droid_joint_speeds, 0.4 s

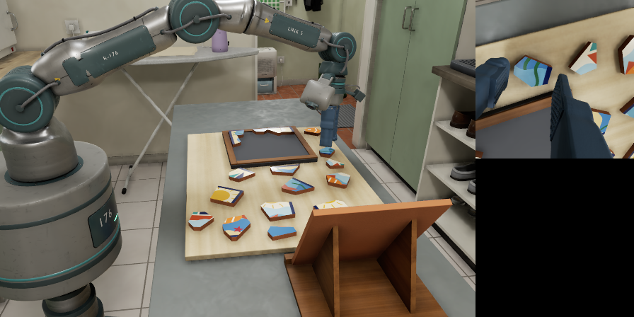R joints -22 62 48 -9 76 -139, 713 230 919, -5 -19 -98, -28 -94 19, 52. Torso joints 178. Base. Camera 599 -777 1355, -11 89 -44, 99 12 -2

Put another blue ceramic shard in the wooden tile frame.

[0.00, 0.06, 0.01, 0.00, -0.06, 0.03, 0.42, 0.000, 0.000, 0.000, 0.000]
